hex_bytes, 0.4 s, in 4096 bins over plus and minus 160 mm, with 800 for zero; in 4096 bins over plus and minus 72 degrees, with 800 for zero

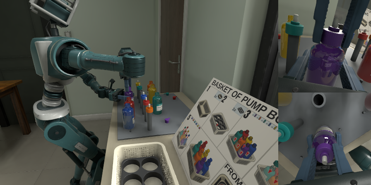R -77 297 905, 0 100 0, -29 0 -96, 31. L -70 346 902, 91 0 -42, -42 0 -91, 53. Base. Camera 1241, -1 34 94, 100 4 0

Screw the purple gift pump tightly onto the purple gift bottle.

80C80A8037FD7FDAD0C3D8008008008008008009BA800800800
